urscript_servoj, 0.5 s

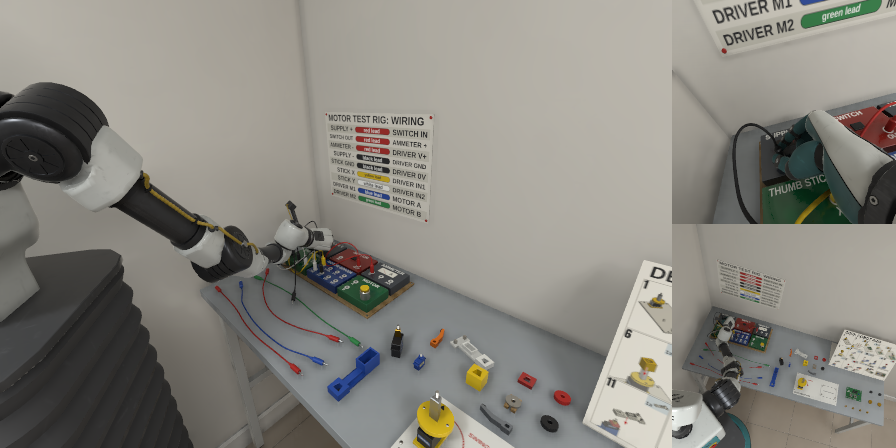R joints 22 23 42 -34 -23 128, 570 -539 55, 72 6 -69, 9 -100 1, 0, tips 18 37 124, 19 58 125, 7 45 63, -10 43 56, -22 42 51. Torso joints 452. Base. Camera -463 -476 580, 91 -11 -41, -15 -99 -7
servoj([0.3810, 0.4043, 0.7338, -0.5932, -0.3944, 2.2288])
rq_move(255)
set_thumb([0.018, 0.037, 0.124])
set_index([0.019, 0.058, 0.125])
set_middle([0.007, 0.045, 0.063])
set_ring([-0.010, 0.043, 0.056])
set_little([-0.022, 0.042, 0.051])
set_torso([0.452])
set_base([0.000, 0.000, 0.0000])

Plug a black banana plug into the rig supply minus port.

servoj([0.3947, 0.4001, 0.6859, -0.6294, -0.3708, 2.2630])
set_thumb([0.017, 0.058, 0.116])
set_index([0.020, 0.038, 0.116])
set_little([-0.022, 0.042, 0.050])
set_base([0.000, 0.000, 0.0001])
